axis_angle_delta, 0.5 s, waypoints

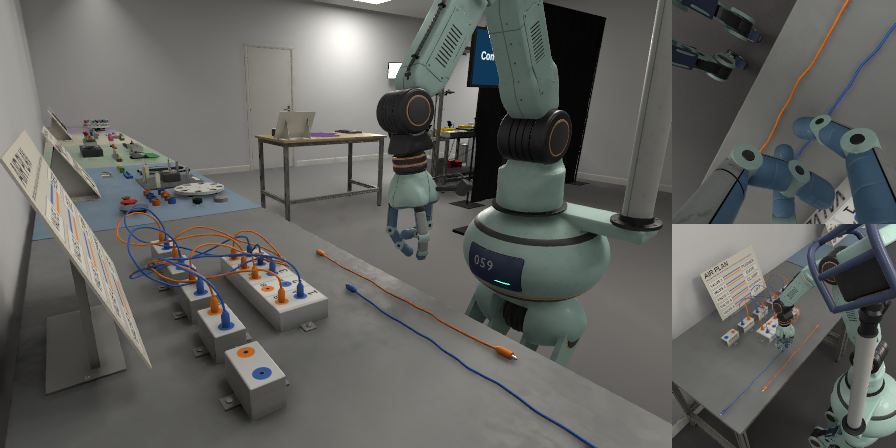R 356 32 122, -13 9 -99, 99 2 -13, 26, tips 0 28 102, 15 9 146, -15 9 146. Base. Camera 876 538 390, -53 -80 -30, -84 55 1

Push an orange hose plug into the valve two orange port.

position: 0.8 -13.4 -0.2; rotation: -0.47 0.05 0.88 49.7; gripper: 2.6; thumb: 0.0 0.0 0.0; index: 0.0 0.0 0.0; middle: 0.0 0.0 0.0
base: 0.0 0.0 0.0
